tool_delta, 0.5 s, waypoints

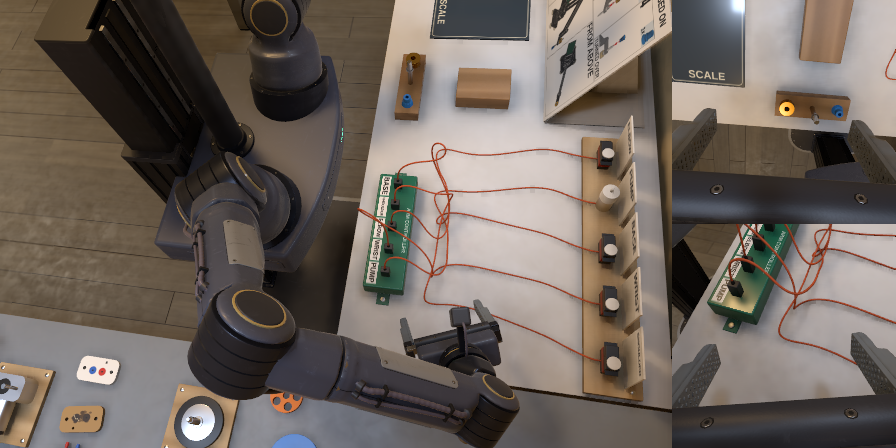R 34 885 246, -15 68 72, 98 0 21, 110. L 107 727 852, 0 100 0, -17 0 -98, 110. Base. Camera 1009, -14 89 43, 99 15 0

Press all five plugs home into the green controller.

done
